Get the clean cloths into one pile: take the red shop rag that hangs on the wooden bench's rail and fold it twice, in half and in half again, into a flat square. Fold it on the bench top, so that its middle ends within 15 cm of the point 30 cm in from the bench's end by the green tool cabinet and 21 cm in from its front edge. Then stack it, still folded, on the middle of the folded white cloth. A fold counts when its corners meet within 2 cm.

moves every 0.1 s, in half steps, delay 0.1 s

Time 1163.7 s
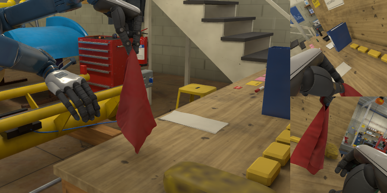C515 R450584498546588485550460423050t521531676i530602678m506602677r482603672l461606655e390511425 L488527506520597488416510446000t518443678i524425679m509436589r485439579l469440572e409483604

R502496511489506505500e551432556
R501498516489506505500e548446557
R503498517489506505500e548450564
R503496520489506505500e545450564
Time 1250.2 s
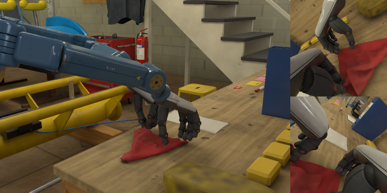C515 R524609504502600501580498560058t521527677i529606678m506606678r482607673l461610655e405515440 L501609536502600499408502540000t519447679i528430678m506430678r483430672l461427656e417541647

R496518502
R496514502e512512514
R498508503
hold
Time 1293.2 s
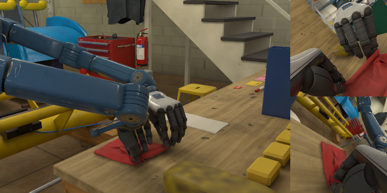C515 R489608469523595521469487594000t522550675i530571678m506571677r482576673l460578656e384522421 L517608496525590465464542583000t521443677i531426679m506426678r482424674l460422656e411549614

Rt499477502i500533499m500529502l501520499 Lt500532501i499471498m500471501l501476499
Rt499486501i500520498m500518499r501511498l502511499 Li500481498m500484499r501486499l502487499
Rr500506499l502507499 Lt500509500i500494500m500495500r500494499l502494499
Lt500504500
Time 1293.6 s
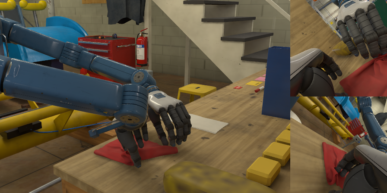C515 R488609468523595521468487594056t521528677i530605678m506604678r482603673l461603655e383522420 L519608497526590465464542583054t521470677i530395678m505395678r482397673l460394656e411549614

Lt500504500r500498500
hold
Rl500501500 Lt500504500
R499496504
R501494506 L495496504t500505500
R501492506
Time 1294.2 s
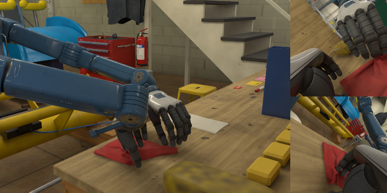C515 R488609469523595521468487594057t521527677i530605678m506605678r482606672l461609655e384522421 L519608498526590465464542583055t521471676i530395678m505394678r482394673l461391655e411548614

R500492503 L493494503
R500492503 L493492503
R499492504 L496492502t500504501
R498492503 L496490502
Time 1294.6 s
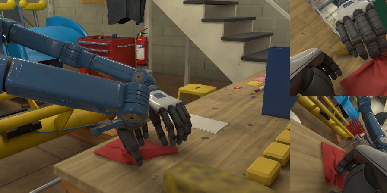C515 R489608469523595521468487594057t521527677i530605678m506605678r482606672l461609655e384522421 L519608497526590466464542583058t521473676i530395678m505394678r482394673l461391655e411548614

R497492500 L495488504t499501501
R498490499 L496486505
R498490499 L498486503t500497500
R498490499 L498486503
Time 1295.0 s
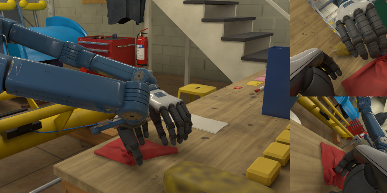C515 R489607469523595521468487594057t521527677i530605678m506605678r482606672l461609655e384521421 L520607497526590466464542583060t521476677i530395678m505394678r482394673l461391655e411548613

R497488500 L495484504t500497500
R497478500 L495476506
R497468500 L496464509
R498454499 L495452514500498500500
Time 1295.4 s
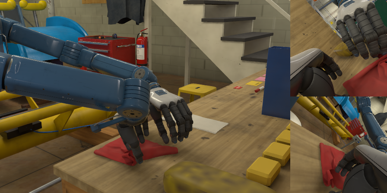C515 R489604469523595521468487594057t521527677i530605678m506605678r482606672l461609655e384521421 L520604497526590465464542583057t521473677i530395678m505394678r482394673l461391655e412546614

R498448499 L492448519500496500500e517466527
R503454502499502502500e514486508 L485452524500490503500e522448545
R506464505 L479462532501486506500e523438551
R510478507499502502500 L475476531501484506500e519438538
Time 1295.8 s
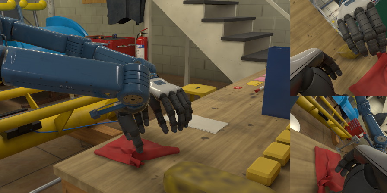C515 R489595468523595521469487594057t521527677i530605678m506605678r482606672l461609655e383517420 L519595501527591467460542581056t521472677i530395678m505394678r482394673l461391655e416538624

R508490506499504502500 L475488529503484507500e511448525
R508494506499504502500 L472492525501484508500e508460520
R508494506497502500500 L472494525501484508500e506472516
R510492507496502502500 L472494529504484508500e501496526
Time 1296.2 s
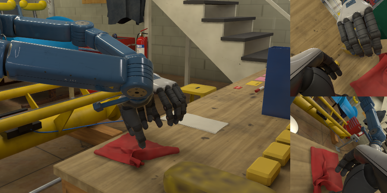C515 R492592469521596519471487595057t521527677i530605678m506605678r482606672l461609655e385516421 L515593507527592471448539576056t521472677i530395678m505394678r482394673l461391655e419523634

R510490510496504502500 L468494531504482508500e499520532
R510494510499504502500 L467498535503478510500e498532533
R515490511499504502500 L465494539503474512500e499524526
R515492511496506502500 L461494544505470514500e497512528
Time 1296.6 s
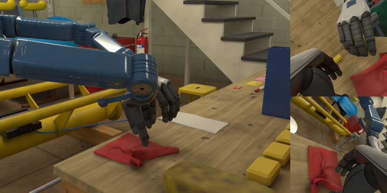C515 R495591470520596517473488596057t521527677i530605678m506605678r482606672l461609655e387516423 L510592513526594476435535568056t521472677i530395678m505394678r482394673l461391655e419524643

R517492514496506502500 L460496542506468512500
R520496517496506502500 L460502538506468512500
R524496522496506502500 L463506528505470514500
R526500526496504502500 L466510520507468515500
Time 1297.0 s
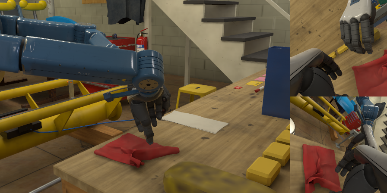C515 R499590473519597514478490597057t521527677i530605678m506605678r482606672l461609655e391515426 L502591522523596483418529550056t521472677i530395678m505394678r482394673l461391655e419527651

R527502527496504502500 L465512514508468513500e502500462
R526504529496506502500 L466514510508468513500e501496461
R528502530497506500500 L466514510508468513500
R527502531497504500500 L466514510508468513500
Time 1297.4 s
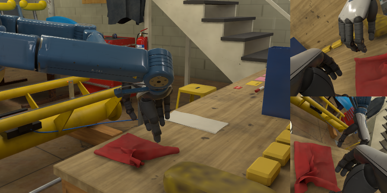C515 R505592478516598511482492598057t521527677i530605678m506605678r482606672l461609655e398515432 L495594526518598491406520529056t521472677i530395678m505394678r482394673l461391655e419527648

R528502530496504502500 L466516510507468515500e496524458
R528502530496504502500 L466516510507468515500e494538454
R526502529497504500500 L467516511508470513500e493534455
R523502526497504500500 L469514509506472512500e496518455
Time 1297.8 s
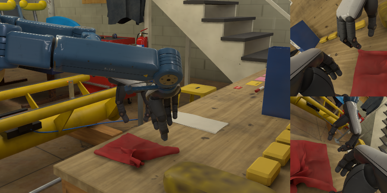C515 R512593484514599509485494599057t521527677i530605678m506605678r482606672l461609655e405516440 L488597529510599496401510505056t521472677i530395678m505394678r482394673l461391655e419531641

R516500522497504500500 L475510507506478509500e496510460
R509498514 L482506504504486508500
R503496507 L489502502504494505500
L493500503
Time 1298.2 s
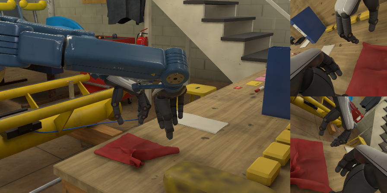C515 R516594488513599507488495599057t521527677i530605678m506605678r482606672l461609655e409516445 L484599530504600500401504488056t521472677i530395678m505394678r482394673l461391655e418534636

hold
hold
R496504505500504500500 L498502499
R497516508499508502500e505508511 L497508493499502502500
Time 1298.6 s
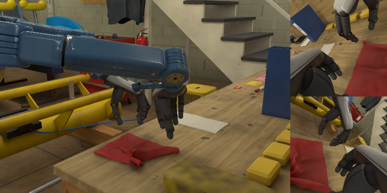C515 R516594489514599507488495599057t521527677i530605678m506605678r482606672l461609655e409516445 L483600530503600501401504487056t521472677i530395678m505394678r482394673l461391655e418534635

R495528511499512502500e507512507 L497516488499504502500
R495534514499516502500e500516503 L495520486499506502500
R493538513497516500500e502520501 L495522486499506502500
R493536513498514499500e503518502 L497522488500504500500
